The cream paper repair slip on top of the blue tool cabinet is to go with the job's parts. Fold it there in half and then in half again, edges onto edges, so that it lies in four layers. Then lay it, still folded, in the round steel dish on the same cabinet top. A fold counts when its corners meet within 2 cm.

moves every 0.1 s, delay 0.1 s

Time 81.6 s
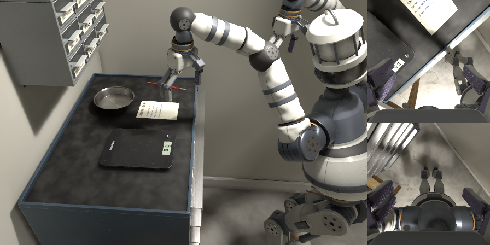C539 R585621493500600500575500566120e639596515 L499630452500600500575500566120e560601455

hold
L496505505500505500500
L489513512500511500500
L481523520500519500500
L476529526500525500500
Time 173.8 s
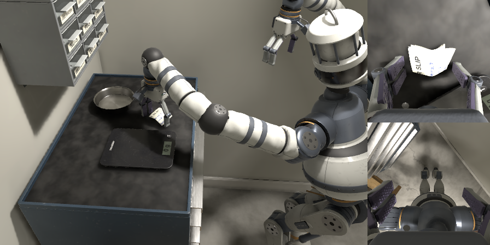C539 R585621493500600500575500566120e639596515 L476663460500600500573500432090e521629416

L516494513500500500485
L514494512
L506496505500500500472
L501498501
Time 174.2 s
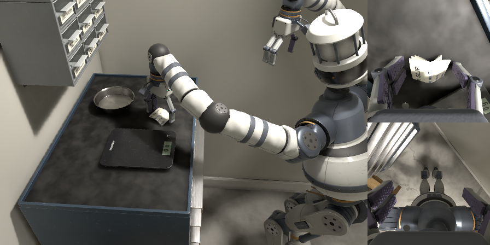C539 R585621493500600500575500566120e639596515 L480661464499600500573500432090e521628416

L500498500
L500498500
hold
hold
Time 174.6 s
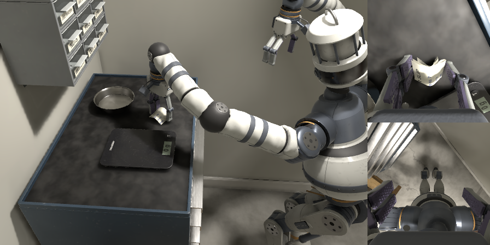C539 R585621493500600500575500566120e639596515 L480660464500600500573500432062e521628416

L500500500500500500490
hold
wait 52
L500499500500500500490
hold
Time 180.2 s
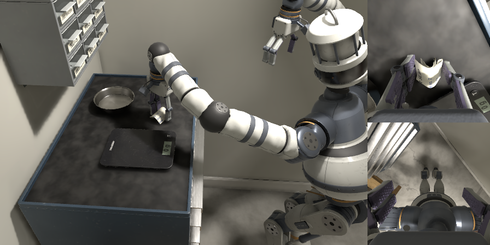C539 R585621493500600500575500566120e639596515 L480660464500600500573500432052e521627416

hold
hold
hold
hold
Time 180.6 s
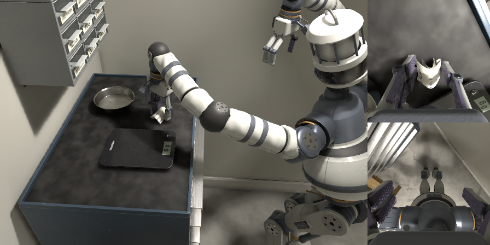C539 R585621493500600500575500566120e639596515 L480660464500600500573500432042e521627416

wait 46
L500500500500500500518
hold
hold
hold
hold
hold
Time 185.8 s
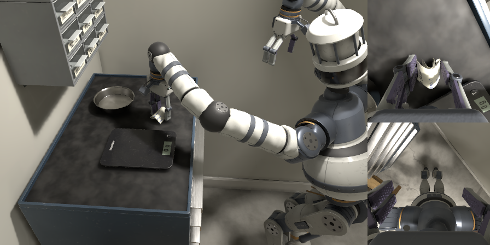C539 R585621493500600500575500566120e639596515 L480660464500600500573500432060e521627416

hold
hold
L500500500500500500530
hold
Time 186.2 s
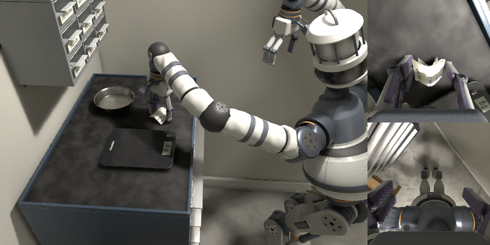C539 R585621493500600500575500566120e639596515 L480660464500600500573500432071e521627416

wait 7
R500500500500500500460
R500500500500500500460
R500500500500500500460
hold
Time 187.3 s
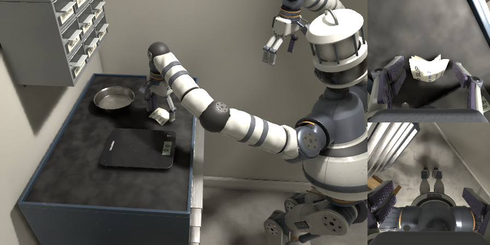C539 R585621493500600500575500566120e639596515 L480660464500600500573500432090e521627416

hold
R500500500500500500460
R500500500500500500475
hold
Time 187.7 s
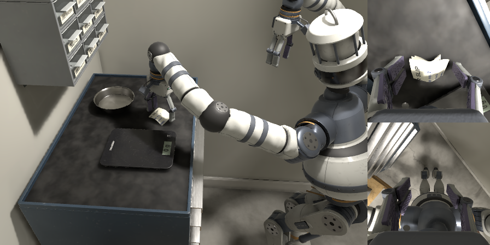C539 R585621493500600500575500566065e639596515 L480660464500600500573500432090e521627416

hold
hold
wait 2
L500488500500500499495
L500479500500500499460e503493513
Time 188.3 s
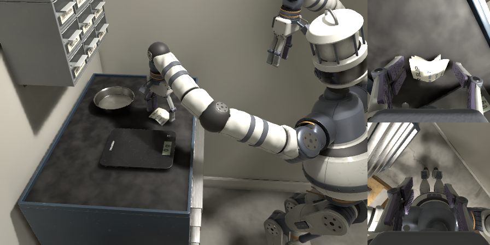C539 R585621493500600500575500566060e639596515 L480660464500600500573500432090e522627417

L501481500500500500460
L501493500500500500460
L500499500500500500460
L500500500500500500460
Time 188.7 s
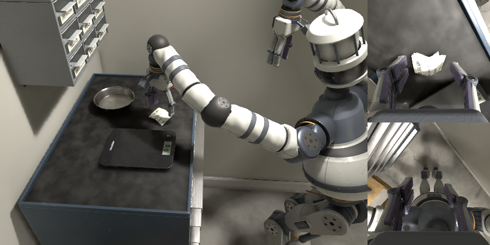C539 R585621493500600500575500566060e639596515 L480654464501600500573500432058e522625420

L500500500500500501460
L500500500500500501460
L500500500500500500460
L500500500500500500465
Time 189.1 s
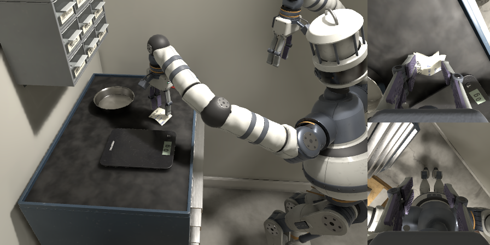C539 R585621493500600500575500566060e639596515 L480654464500600500573501432042e522625419

hold
hold
hold
hold
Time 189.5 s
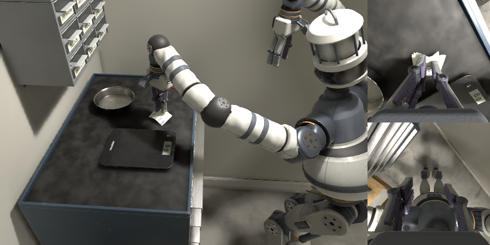C539 R585621493500600500575500566060e639596515 L480654464500600500573501432010e522625419

hold
L500501500
L499504500
L499508499
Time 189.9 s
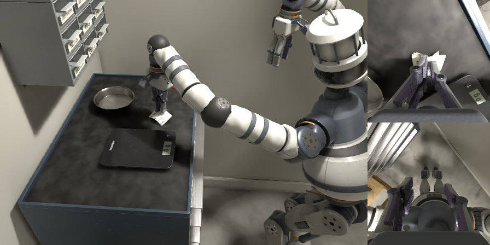C539 R585621493500600500575500566060e639596515 L480655464500600500573501432005e522626419

L498509498
L498508497
L497506497
L497505497
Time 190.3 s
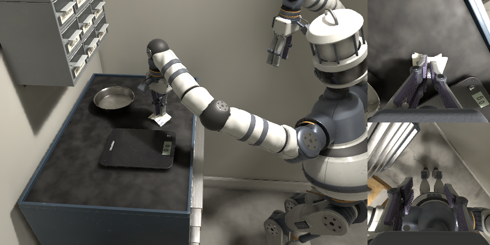C539 R585621493500600500575500566060e639596515 L480658463500600500573501432005e522627417

hold
hold
hold
L500503500
L500506500
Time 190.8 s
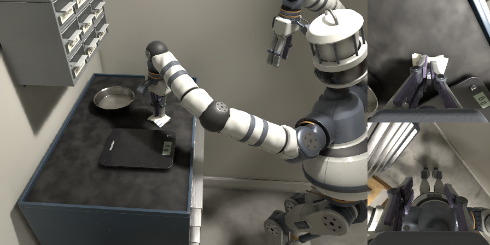C539 R585621493500600500575500566060e639596515 L479658463500600500573501432005e521628417

L499508499
L499506499
L499504499
L500501500
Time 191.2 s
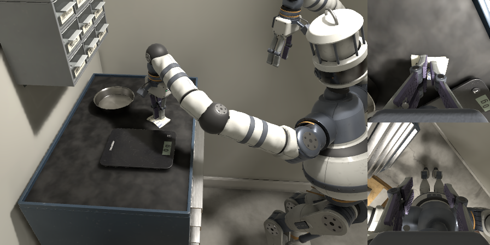C539 R585621493500600500575500566060e639596515 L479661462500600500573500432005e521629416

L500497500
L500491500
L500486500
L500483500
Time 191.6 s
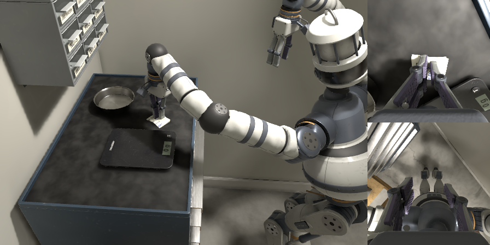C539 R585621493500600500575500566060e639596515 L479659462500600501573500432005e522627417

L498484498
L497487497499500500540
L496492496499500500540
L496497497500500500540
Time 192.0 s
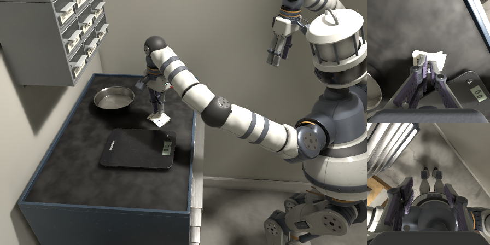C539 R585621493500600500575500566060e639596515 L478653461500600500573500432005e523624420

L498500497500500500540
L499501498500500500540
L500500500500500500540
L500500500500500500540
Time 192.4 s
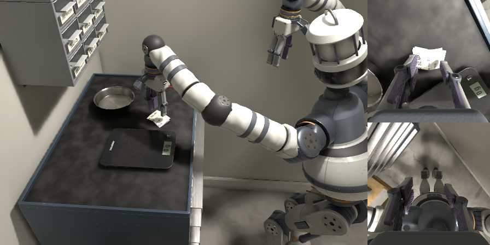C539 R585621493500600500575500566060e639596515 L477653461500600500573500432045e523624420

L500500500500500500540
L500500500500500500540
L500500500500500500521
hold
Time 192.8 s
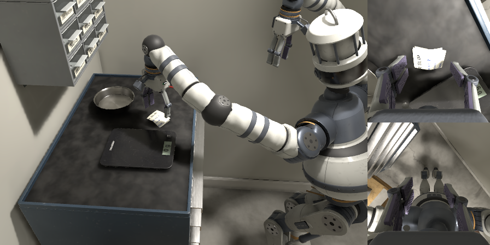C539 R585621493500600500575500566060e639596515 L477653461500600500573500432090e523624420

L500500500
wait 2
L499506499500501500500
L497513498500502500500
L497520497500503500500
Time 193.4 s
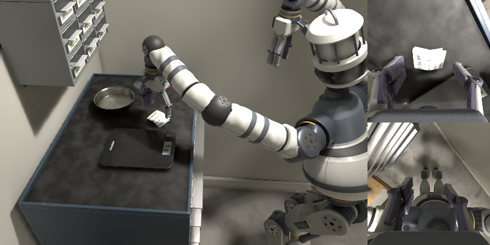C539 R585621493500600500575500566060e639596515 L477655460500600500572500431090e522625419

L497522497500503500500
L498519498
L499514499
L500508500
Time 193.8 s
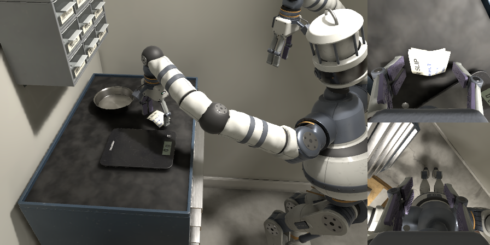C539 R585621493500600500575500566060e639596515 L476662460500600500570500429090e521629415

hold
hold
L500499500500500500480
hold
hold
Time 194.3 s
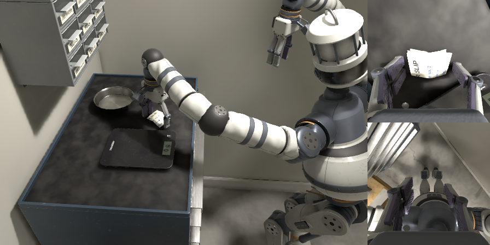C539 R585621493500600500575500566060e639596515 L476663460500600500570500429090e521629415

hold
hold
hold
L500500500500500500490
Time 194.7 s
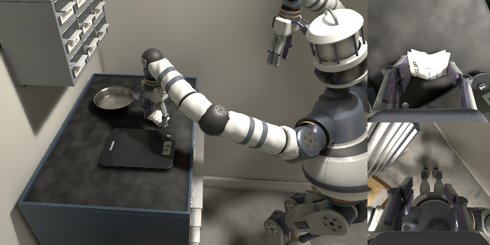C539 R585621493500600500575500566060e639596515 L476663460500600500570500429070e521629415

L500500500500500500490
L500501500500500500495
hold
hold
hold
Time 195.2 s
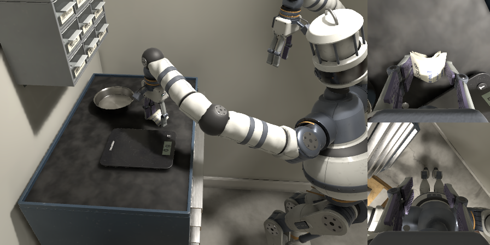C539 R585621493500600500575500566060e639596515 L476663460500600500570500429060e521629415

hold
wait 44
L500498500
L499493500e500500504
L500484500
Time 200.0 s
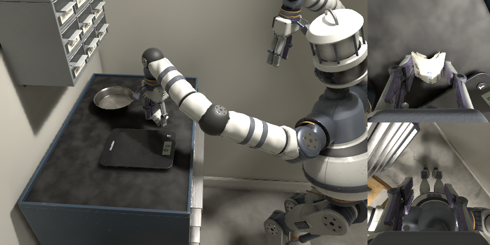C539 R585621493500600500575500566060e639596515 L476662459500600500570500429056e521629415

L500479500
L500483500
L500493500
hold
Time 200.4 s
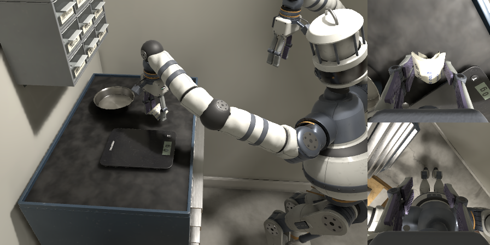C539 R585621493500600500575500566060e639596515 L476656459500600500570500429056e522626419

hold
hold
L495495503503492501500
L490491507507482501500
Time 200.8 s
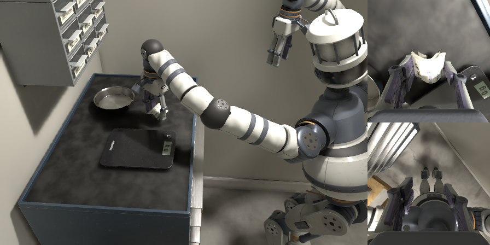C539 R585621493500600500575500566060e639596515 L475655460500600501572501431056e522626419

L486486510510474502500
L484485512512469503500
L481485512513466503500
L481488512514466503500
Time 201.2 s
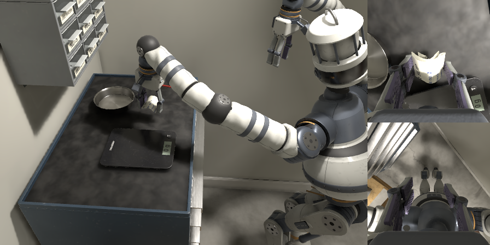C539 R585621493500600500575500566060e639596515 L470650463495599513591510460056e523624422

L480490512514466503500
L481492512514466504500
L481494512514466503500e497505489
L481496512514466503500
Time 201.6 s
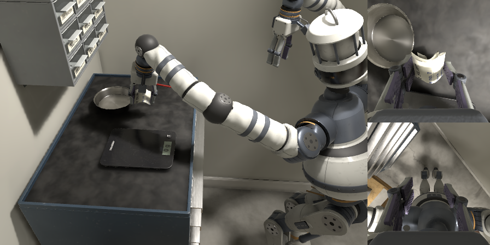C539 R585621493500600500575500566060e639596515 L462646469480594527598517514056e523624420

L480496511514466503500
L480496511513466504500
L481496511514466504500
L481497511514466503500
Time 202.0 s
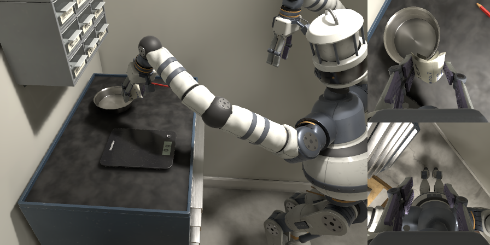C539 R585621493500600500575500566060e639596515 L455645473465589530583515554056e523625418

L481497511514467503500
L481496511513468503500
L485497509511474503500e500501508
L489498506508481503500e499501507
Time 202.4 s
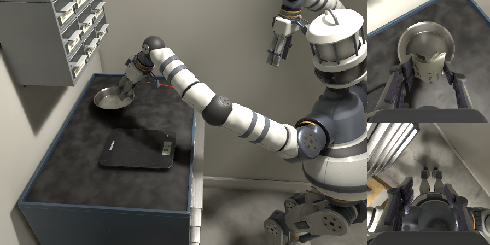C539 R585621493500600500575500566060e639596515 L448644477448581526548503588056e523624421

L494499503504489502500e500502503
hold
hold
hold
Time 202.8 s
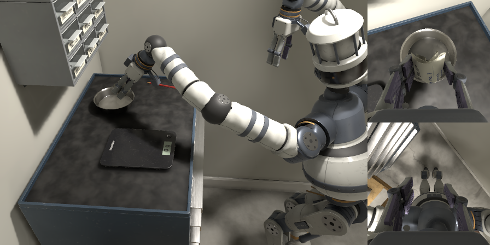C539 R585621493500600500575500566060e639596515 L446643478444580523539500592056e523624422

L492515502
L485528505
L482532506
L485525507
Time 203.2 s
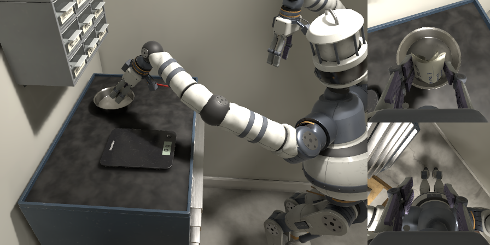C539 R585621493500600500575500566060e639596515 L441652479445580523539500592056e521628424

L489516505
L492512504
L495507502
hold
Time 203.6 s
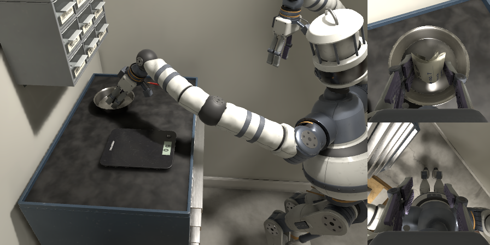C539 R585621493500600500575500566060e639596515 L438657481444580523539500592056e521630427

hold
hold
L500500500500500500526
hold
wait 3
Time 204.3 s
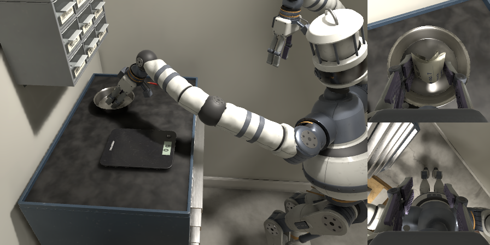C539 R585621493500600500575500566060e639596515 L438657481444580523539500592062e521631427

hold
L500499500
L503493498
L509485496
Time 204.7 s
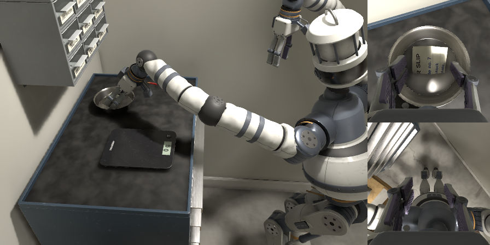C539 R585621493500600500575500566060e639596515 L438657481444580523539500592082e521630427

L516475493
L522468491
L527461488e506485481
L530458488
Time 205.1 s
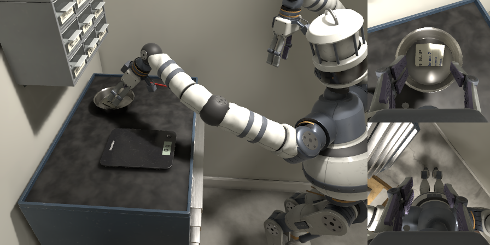C539 R585621493500600500575500566060e639596515 L443648479444579523539500592082e522626422

L527461488
L523468490500500499500
L514481494
hold
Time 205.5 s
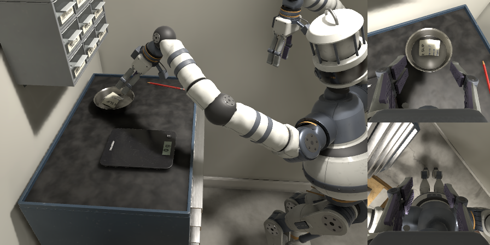C539 R585621493500600500575500566060e639596515 L455632474444579524539500592082e526620415

hold
hold
hold
hold
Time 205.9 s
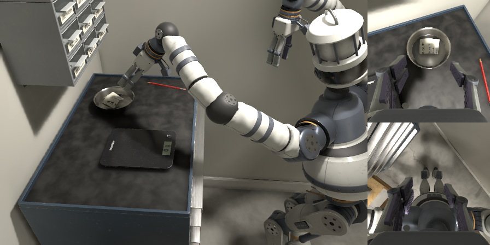C539 R585621493500600500575500566060e639596515 L455631474444580524539500592082e526619416

hold
hold
hold
hold
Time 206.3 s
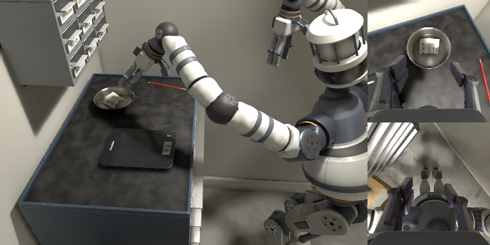C539 R585621493500600500575500566060e639596515 L455631474444580524539500592082e526619416

hold
hold
hold
hold
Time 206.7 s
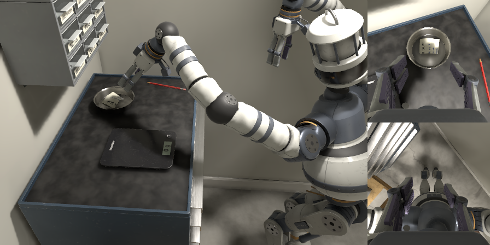C539 R585621493500600500575500566060e639596515 L455631474444580524539500592082e526619416

done
